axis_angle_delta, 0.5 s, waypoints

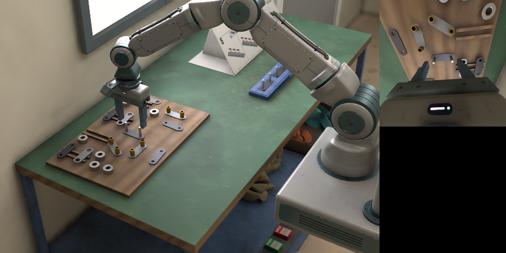R 668 140 69, 0 -1 -100, 100 0 0, 71. Base. Camera -254 1257 1058, 44 -69 -58, -85 -53 -2

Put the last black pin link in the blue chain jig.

position: 0.0 -0.2 -2.7; rotation: 0.41 0.08 0.91 0.4
base: 0.0 0.0 0.0
